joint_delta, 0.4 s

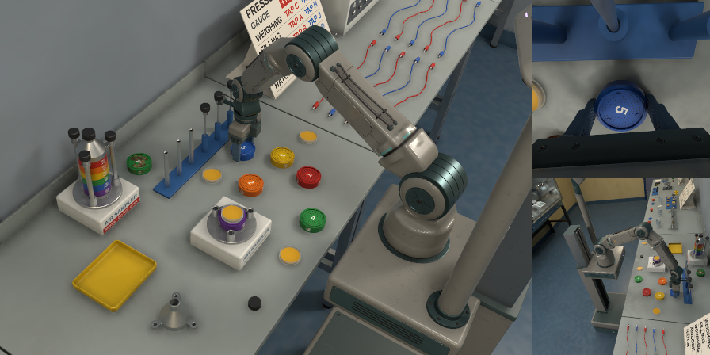R joints 7 60 -14 85 20 37 -34, 618 -156 12, 0 0 -100, 7 -100 0, 69. Torso joints 585. Base. Camera -51 996 1249, 32 -63 -71, -85 -52 8

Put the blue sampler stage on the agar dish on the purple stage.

R498483497507496510502490 B500500500
